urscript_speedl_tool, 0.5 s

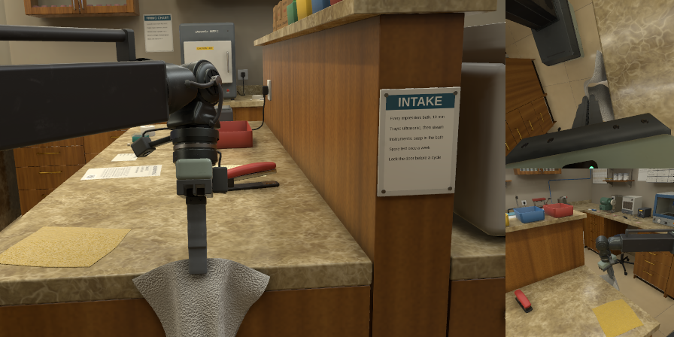R -84 282 671, 1 95 -31, -7 31 95, 2. Camera 1207, -1 21 98, 100 3 0

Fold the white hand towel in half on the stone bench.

speedl(in_tool([0.000, 0.000, 0.000, 0.00, 0.00, 0.00]), a=5)
rq_move(254)
